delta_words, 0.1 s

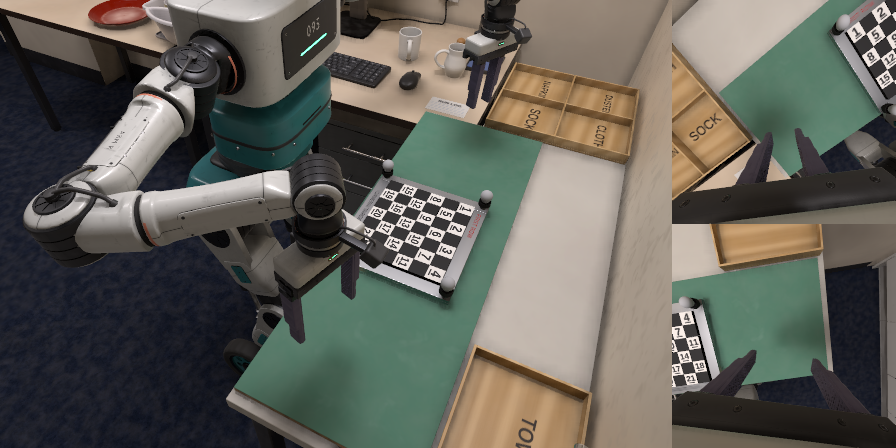R -22 634 422, 1 100 0, -70 0 -71, 100. L 349 641 1041, 0 100 0, -83 0 -55, 40. Base. Camera 788, 0 72 69, 100 1 0

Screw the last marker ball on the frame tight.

done
